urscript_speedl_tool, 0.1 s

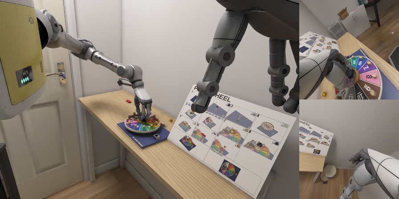R 123 80 213, 0 100 0, 99 0 16, 104, tips 9 -10 133, 25 112 135, 7 113 135, -11 113 131. L -20 439 851, 0 100 -1, -59 1 80, 30, tips 15 -27 134, 26 -69 135, 7 -77 135, -11 -44 66. Base. Camera 519, 2 38 93, 100 -5 0

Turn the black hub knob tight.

speedl(in_tool([0.000, 0.000, 0.000, 0.00, 0.00, 0.00]), a=5) # right
rq_move(0) # right
set_thumb([0.000, 0.000, 0.000]) # right
set_index([0.000, 0.000, 0.000]) # right
set_middle([0.000, 0.000, 0.000]) # right
set_ring([0.000, 0.000, 0.000]) # right
speedl(in_tool([0.000, 0.000, 0.000, -0.04, -0.06, 0.28]), a=5) # left
rq_move(187) # left
set_thumb([0.000, 0.000, 0.000]) # left
set_index([0.000, 0.000, 0.000]) # left
set_middle([0.000, 0.000, 0.000]) # left
set_ring([0.000, 0.000, 0.000]) # left
set_base([0.000, 0.000, 0.00])
